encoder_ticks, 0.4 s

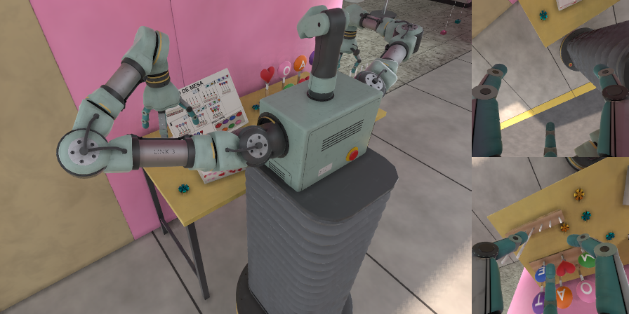R joints 120 76 -120 76 133 -111 -3, 425 -601 294, 0 1 -100, 79 61 0, 68, tips 0 -49 146, 33 20 147, -33 20 147. L joints 142 74 -95 133 -105 147 -82, 243 338 469, 0 0 -100, 0 -100 0, 142, tips 0 82 147, 71 -41 147, -71 -41 147. Torso joints 418. Base. Camera -453 564 988, 63 -40 -66, -56 -83 -4
3411,2915,682,2917,3563,791,2011,68,0,-49,146,33,20,147,-33,20,147,3666,2892,973,3557,848,3716,1113,142,0,82,147,71,-41,147,-71,-41,147,418,0,0,2048

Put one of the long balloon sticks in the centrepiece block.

3358,2840,690,2604,3599,780,1850,36,0,-30,146,20,12,147,-20,12,147,3668,2891,972,3556,847,3718,1111,142,0,82,147,71,-41,147,-71,-41,147,417,0,0,2048
